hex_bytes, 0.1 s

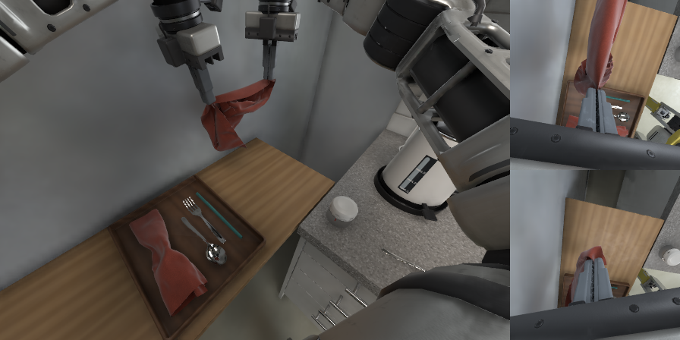R 36 166 512, -2 100 -7, 94 0 -33, 2. L -97 166 380, 12 99 12, 72 0 -70, 2. Base. Head -22 45. Camera 441, 0 71 71, 100 0 0

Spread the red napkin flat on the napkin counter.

7E98157CE800800800FFF80D8118107EB83C7FCFFF800800800800800
